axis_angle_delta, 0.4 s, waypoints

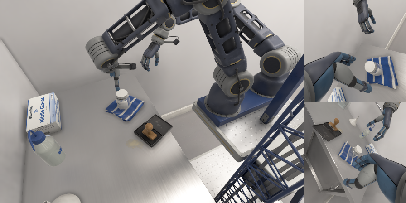R 511 349 152, 0 0 -100, -31 95 0, 44, tips 12 11 104, 18 67 106, 3 68 105, -11 68 102. L 402 555 209, 0 0 -100, -96 26 0, 81, tips 13 8 104, 18 -86 105, 3 -86 105, -11 -87 102. Camera -163 643 646, 64 -28 -71, -42 -91 -2

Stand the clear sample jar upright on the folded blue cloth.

right position: 0.0 0.0 0.0; rotation: 0.03 -0.18 0.98 0.4; gripper: 4.4; thumb: 0.0 0.0 0.0; index: 0.0 0.0 0.0; middle: 0.0 0.0 0.0; ring: 0.0 0.0 0.0
left position: -0.6 0.3 0.6; rotation: -0.28 0.35 -0.89 0.2; thumb: 0.0 0.1 0.0; index: 0.0 0.0 0.0; middle: 0.0 0.0 0.0; ring: 0.0 0.0 0.0
